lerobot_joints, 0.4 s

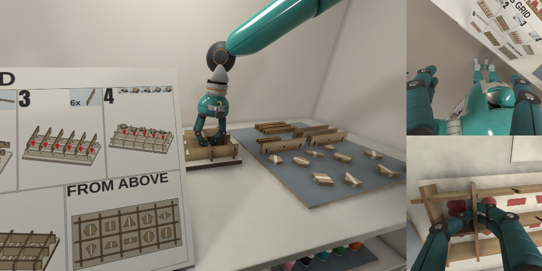R joints 92 87 -103 107 95 -51 -19, 436 -361 54, 7 10 -99, 56 82 12, 0, tips 0 -8 145, 12 9 146, -12 9 146. L joints 119 65 -52 107 -54 116 -8, 338 154 454, 0 0 -100, 0 -100 0, 126, tips 0 75 145, 12 -74 147, -12 -74 147. Torso joints 464. Base. Head -46 25. Camera 171 -66 264, 63 -65 -42, -72 -70 0
{"right_j1.pos": 91.6, "right_j2.pos": 86.5, "right_j3.pos": -103.0, "right_j4.pos": 107.2, "right_j5.pos": 95.4, "right_j6.pos": -51.4, "right_j7.pos": -18.9, "right_grip.pos": 0, "right_thumb_x.pos": 0.0, "right_thumb_y.pos": -7.9, "right_thumb_z.pos": 145.2, "right_index_x.pos": 11.5, "right_index_y.pos": 9.0, "right_index_z.pos": 146.4, "right_middle_x.pos": -11.5, "right_middle_y.pos": 9.1, "right_middle_z.pos": 145.9, "left_j1.pos": 119.3, "left_j2.pos": 65.0, "left_j3.pos": -51.7, "left_j4.pos": 107.1, "left_j5.pos": -53.6, "left_j6.pos": 115.6, "left_j7.pos": -7.9, "left_grip.pos": 100, "left_thumb_x.pos": 0.0, "left_thumb_y.pos": 75.1, "left_thumb_z.pos": 145.4, "left_index_x.pos": 11.5, "left_index_y.pos": -74.1, "left_index_z.pos": 146.5, "left_middle_x.pos": -11.5, "left_middle_y.pos": -74.1, "left_middle_z.pos": 146.5, "t1.pos": 463.6, "forward.pos": 0.0, "left.pos": 0.0, "turn_left.pos": 0.0, "pan.pos": -45.7, "tilt.pos": 25.1}

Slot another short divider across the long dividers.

{"right_j1.pos": 91.5, "right_j2.pos": 86.5, "right_j3.pos": -103.0, "right_j4.pos": 107.2, "right_j5.pos": 95.2, "right_j6.pos": -51.3, "right_j7.pos": -18.8, "right_grip.pos": 4, "right_thumb_x.pos": 0.0, "right_thumb_y.pos": -11.2, "right_thumb_z.pos": 145.6, "right_index_x.pos": 11.5, "right_index_y.pos": 12.1, "right_index_z.pos": 146.6, "right_middle_x.pos": -11.5, "right_middle_y.pos": 12.3, "right_middle_z.pos": 146.1, "left_j1.pos": 119.3, "left_j2.pos": 65.0, "left_j3.pos": -51.7, "left_j4.pos": 107.1, "left_j5.pos": -53.6, "left_j6.pos": 115.6, "left_j7.pos": -7.9, "left_grip.pos": 100, "left_thumb_x.pos": 0.0, "left_thumb_y.pos": 75.1, "left_thumb_z.pos": 145.4, "left_index_x.pos": 11.5, "left_index_y.pos": -74.1, "left_index_z.pos": 146.5, "left_middle_x.pos": -11.5, "left_middle_y.pos": -74.1, "left_middle_z.pos": 146.5, "t1.pos": 463.4, "forward.pos": 0.0, "left.pos": 0.0, "turn_left.pos": 0.0, "pan.pos": -45.7, "tilt.pos": 25.0}
